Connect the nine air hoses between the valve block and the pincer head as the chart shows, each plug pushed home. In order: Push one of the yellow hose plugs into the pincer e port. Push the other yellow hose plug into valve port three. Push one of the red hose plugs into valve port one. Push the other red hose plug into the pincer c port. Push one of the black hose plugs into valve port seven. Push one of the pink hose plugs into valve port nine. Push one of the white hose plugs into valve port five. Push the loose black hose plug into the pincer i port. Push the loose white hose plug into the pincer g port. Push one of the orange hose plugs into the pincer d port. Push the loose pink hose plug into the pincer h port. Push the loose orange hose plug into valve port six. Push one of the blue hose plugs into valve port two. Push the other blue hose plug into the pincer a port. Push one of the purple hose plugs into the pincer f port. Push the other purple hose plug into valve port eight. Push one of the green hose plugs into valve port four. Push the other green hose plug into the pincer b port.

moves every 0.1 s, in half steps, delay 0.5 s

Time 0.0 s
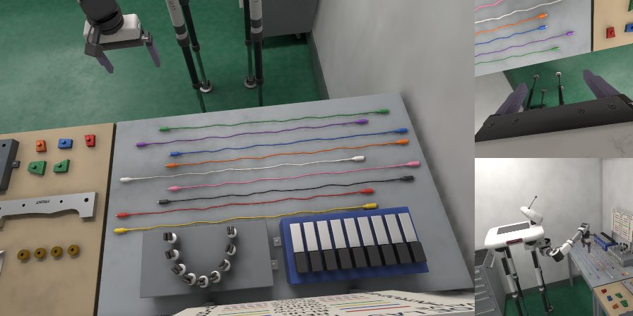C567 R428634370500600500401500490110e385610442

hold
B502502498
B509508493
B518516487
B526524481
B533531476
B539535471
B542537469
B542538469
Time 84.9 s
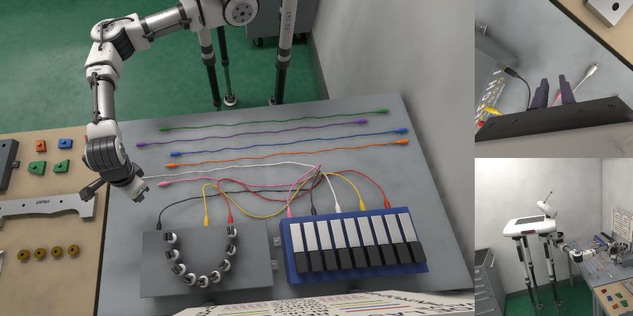C567 R418686301489599488424499565022e408637395

R467524538500548500500e493504528
R471526534500538500500e495508524
R477526526500526500500e496516522
R485520519500514500500
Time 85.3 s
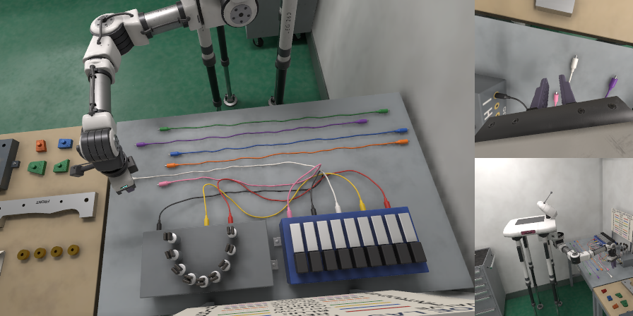C567 R410687309485599493457500590022e406638402

R491514511
R497506506
hold
hold
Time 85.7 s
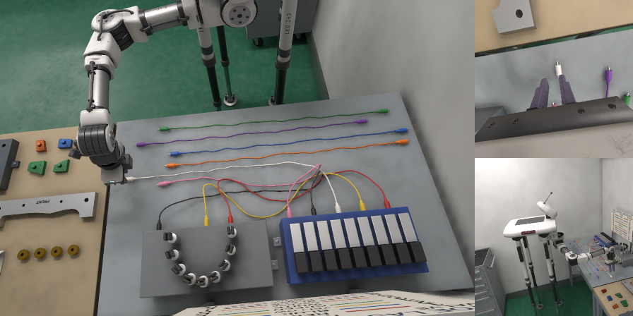C567 R403692317483599498487500599022e404639408

hold
R500512497
R500526497
R500538497
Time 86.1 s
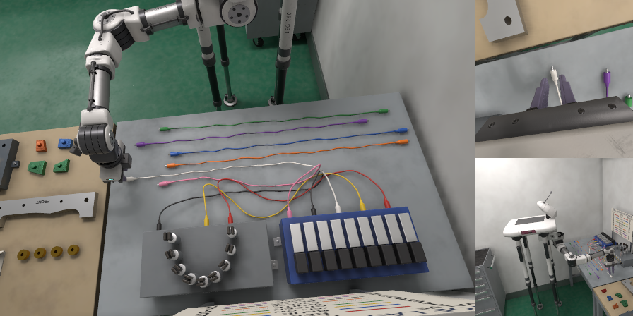C567 R401695319483599498491500600022e404641410

R500542500
R500540500
R500532500
R500520500
R500510500e500498500
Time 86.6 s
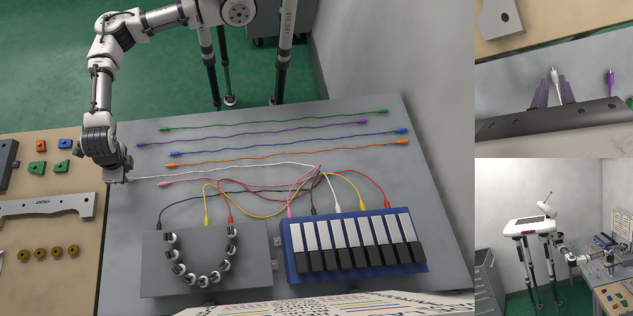C567 R401698319483599498491500600022e404643410

hold
hold
hold
R500506500500500500478
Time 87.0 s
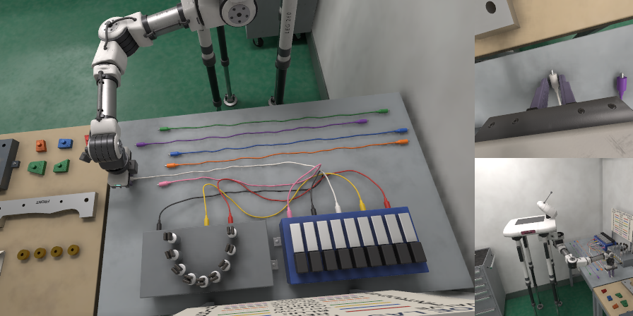C567 R402706319483599498491500600022e404647410

hold
hold
hold
hold
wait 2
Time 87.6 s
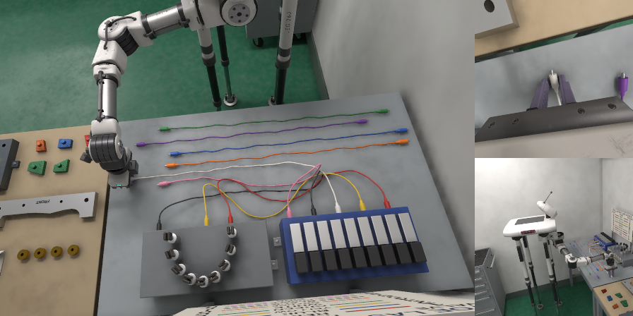C567 R402706319483599498491500600022e404647410

hold
R501486499500498500500
R507466496500492500500
R517442492500476500500
R530434486500460500500
R545444478500450500500e501466486
R558462472500446500500e502472482
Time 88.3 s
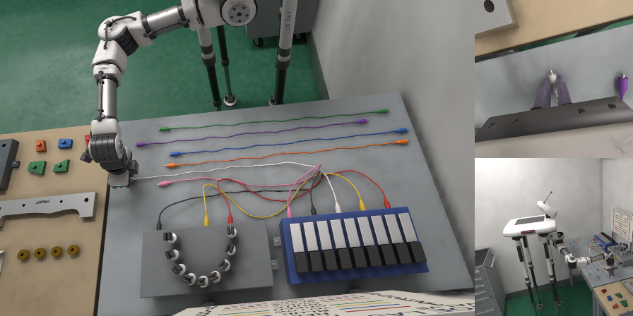C567 R402706319483599498491500600013e404647410

R564480472500444500500
R564494472500444500500
R564500472500444500500
R564502472500444500500e507502475
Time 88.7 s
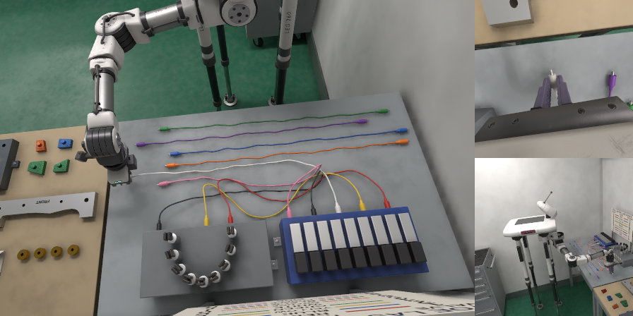C567 R405696317483598495475500597012e404643410

R564500472500444500500e507494475
R564500472500446500500
R564502472500446500500
R564504469499444499500
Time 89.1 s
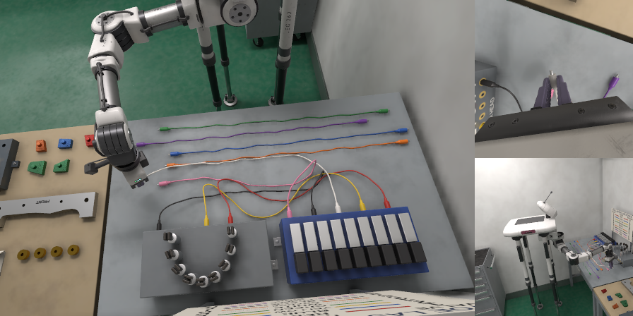C567 R418691312486598489439500579012e405639405

R564504464499444499500
R565508455500446500500e522504447
R552514445500452500500e527498440
R535518441500462500500
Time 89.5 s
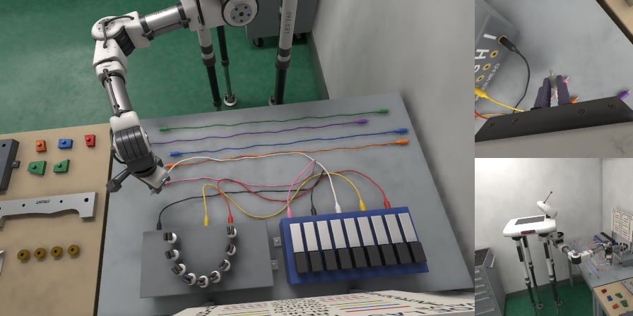C567 R431691306491598485413500548013e406639400

R518518449500478500500
R509516459
R503510476
R501506489
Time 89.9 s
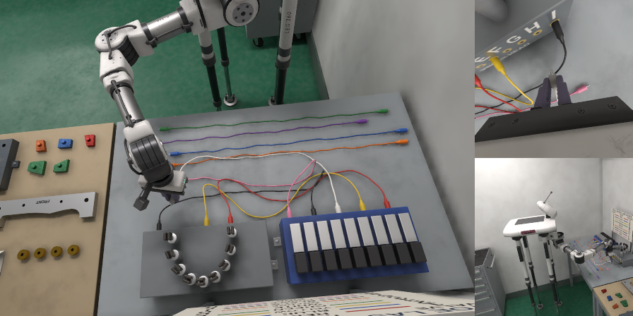C567 R445692298498598483400500510013e410641391

hold
hold
hold
R500500494
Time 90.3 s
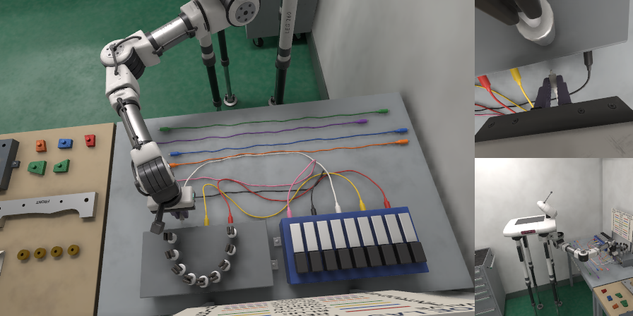C567 R450696287502599483400500491013e415642381

R501500486
R501502483
R501502483
R501500483
R501502480
